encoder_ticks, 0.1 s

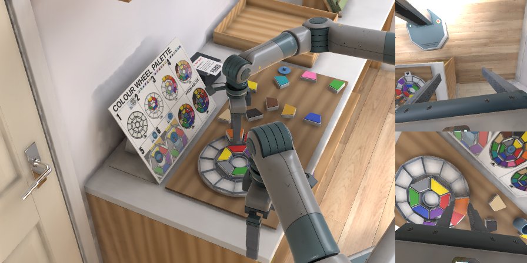R joints 77 23 -80 88 -103 94 37, 650 -93 63, 0 0 -100, 44 -90 0, 40. L joints 117 78 -85 122 -68 113 -132, 404 447 333, 0 0 -100, 0 100 0, 128. Torso joints 660. Base. Camera 236 1160 1302, 29 -67 -68, -93 -38 -3
2921,2315,1136,3052,882,3118,2473,40,3381,2940,1076,3434,1277,3333,549,128,660,0,0,2048

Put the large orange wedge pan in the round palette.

2919,2316,1136,3053,881,3116,2473,32,3381,2940,1076,3434,1277,3333,549,128,660,0,0,2048
